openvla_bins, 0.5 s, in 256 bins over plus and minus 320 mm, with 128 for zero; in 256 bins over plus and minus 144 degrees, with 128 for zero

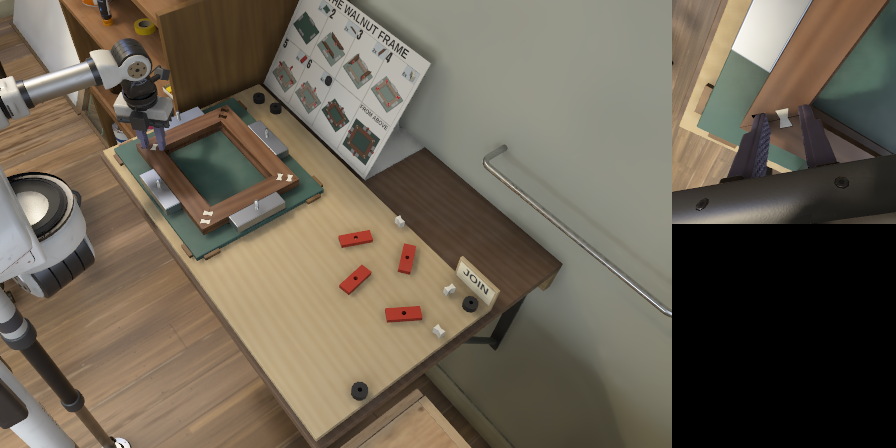R -410 -182 1356, -5 62 78, 99 13 -4, 28. Base. Camera 1028, 5 -62 -78

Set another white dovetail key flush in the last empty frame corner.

146 128 108 128 130 130 66 128 128 128
